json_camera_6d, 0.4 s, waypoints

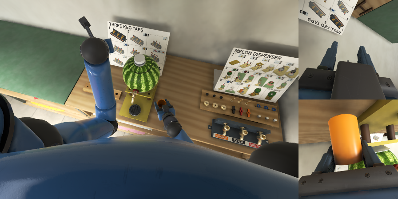R 73 21 837, -22 -56 80, -97 24 -10, 58. L -203 -234 592, -20 -42 89, -96 27 -9, 50. Base. Camera 864, 0 -41 -91
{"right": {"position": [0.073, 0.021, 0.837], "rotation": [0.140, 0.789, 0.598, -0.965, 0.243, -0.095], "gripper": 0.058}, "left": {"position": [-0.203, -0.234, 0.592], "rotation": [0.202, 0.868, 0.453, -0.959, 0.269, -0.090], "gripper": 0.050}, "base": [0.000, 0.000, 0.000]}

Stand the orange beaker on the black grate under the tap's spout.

{"right": {"position": [0.025, 0.029, 0.799], "rotation": [0.268, 0.741, 0.615, -0.885, 0.442, -0.148], "gripper": 0.053}, "left": {"position": [-0.204, -0.234, 0.592], "rotation": [0.202, 0.868, 0.453, -0.959, 0.270, -0.090], "gripper": 0.050}, "base": [0.000, 0.000, 0.000]}
